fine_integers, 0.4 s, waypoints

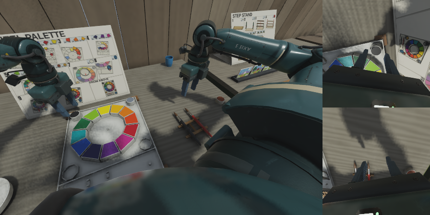R 332 -395 74, 5 3 -100, 6 -100 -3, 55. L 553 22 58, 0 0 -100, 74 -67 0, 47. Base. Head -39 46. Camera 92 -51 382, 54 -44 -72, -63 -78 0
33244,-39533,7437,-31077,-924,-752,5474,55282,2249,5820,28704,12765,-65,4671,0,0,0,-6806,7990

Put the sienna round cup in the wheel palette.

23867,-52111,4815,-31324,3022,-22,5474,55288,2236,5830,28697,12766,-53,4671,3,-14,0,-6787,7982
